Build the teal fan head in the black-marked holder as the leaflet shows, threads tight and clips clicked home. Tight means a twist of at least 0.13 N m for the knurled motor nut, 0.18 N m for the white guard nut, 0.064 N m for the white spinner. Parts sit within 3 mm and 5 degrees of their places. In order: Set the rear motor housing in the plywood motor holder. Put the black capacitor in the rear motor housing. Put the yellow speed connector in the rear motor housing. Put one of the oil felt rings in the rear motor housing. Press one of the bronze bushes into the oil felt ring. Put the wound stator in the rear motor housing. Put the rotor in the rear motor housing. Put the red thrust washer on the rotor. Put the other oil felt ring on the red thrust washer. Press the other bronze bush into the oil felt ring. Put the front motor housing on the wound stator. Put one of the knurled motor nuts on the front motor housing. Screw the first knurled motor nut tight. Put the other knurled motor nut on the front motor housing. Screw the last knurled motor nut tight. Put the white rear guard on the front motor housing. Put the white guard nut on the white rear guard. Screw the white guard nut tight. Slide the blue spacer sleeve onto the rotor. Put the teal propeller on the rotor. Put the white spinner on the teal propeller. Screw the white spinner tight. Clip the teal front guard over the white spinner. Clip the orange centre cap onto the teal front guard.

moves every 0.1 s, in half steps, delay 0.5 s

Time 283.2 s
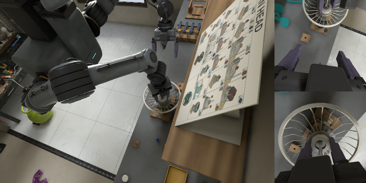C558 R488696356500600500401500485048e438587313 L497674401491587452402500519093e477616505

R500500498500614498500
R500500498500612500500e505524483
R500500500500612500500
R498500500500612500500
R500500500500612500500
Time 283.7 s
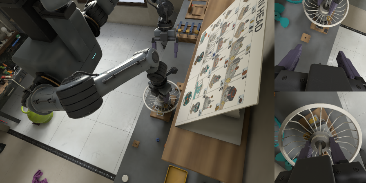C558 R488696356500600500441500581048e441595306 L497674401491587452402500519093e477616505

R500500500500612500500e505518493
R500500500500612500500e500500498
R500500500500612500500e500496502
R500500500500614500500e498496500
R500500500500614500500e500500500
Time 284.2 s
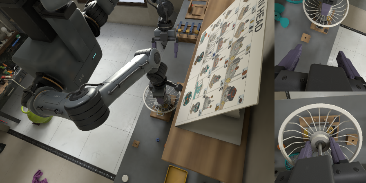C558 R488696355501600500544500590048e443603302 L497674401491587452402500519093e477616505

R500502500500612500500e500498502
R500502500500612500500e498500498
R500502500500612498500e500500500
R502502500500612500500
R502502500500614500500e500502500
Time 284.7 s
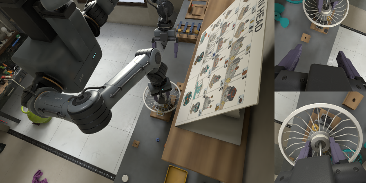C558 R488697355500600500600500502048e443603302 L497674401491587452402500519093e477616505

R502502500500606500514
R502500500500564500509e500504498
hold
R502500500500502498500
R500500500500492500500
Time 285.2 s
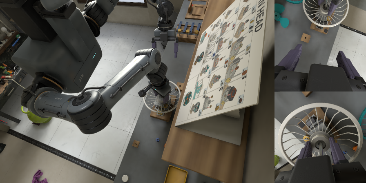C558 R487697355500600500548500412048e443603302 L497674401491587452402500519093e477616505

R498500500500452500500
R500500500500408500500
R500500500500390500500e494470513
R500500500500388500500
R500500500500388500500
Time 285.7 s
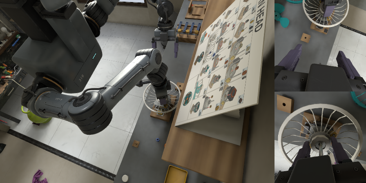C558 R488697356500600500511500401057e443604301 L497674401491587452402500519093e477616505

R500500500500388500500e491470517
R500500500500388500500
R500500500500388498500
R500500500500386498500e490470521
R500500500500386500500
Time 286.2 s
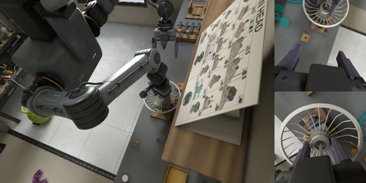C558 R488697355500600500585500447057e442597305 L497674401491587452402500519093e477616505

R500498500500388500500
R500498500500388500500e489470526
R500500500500388500500
R500500500500388500500e493486515
R500500500500388500500
